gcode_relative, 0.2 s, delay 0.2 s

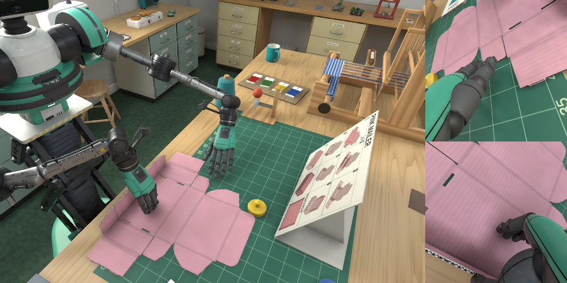R 466 -42 919, -39 -3 -92, 92 5 -39, 75, tips 27 15 123, 21 106 124, 4 104 126, -13 107 122, -28 104 102. L 577 265 888, -1 3 -100, -33 94 3, 29, tips 55 -104 74, 27 -143 97, 4 -153 102, -17 -145 97, -40 -121 88. Base. Camera 949 -414 1615, -39 66 -64, 85 53 3

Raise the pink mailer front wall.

T1 G91 G1 X5.1 Y1.0 Z-3.8 A0.0 B0.0 C0.0 S56.5
T1 M100 (index) -0.1 -8.0 -0.1
T1 M100 (middle) 0.2 -8.9 0.1
T1 M100 (ring) 0.1 -7.7 0.1
T1 M100 (little) 0.1 -2.6 1.3
T2 G91 G1 X0.0 Y0.0 Z0.0 A0.0 B0.0 C0.0 S29.6
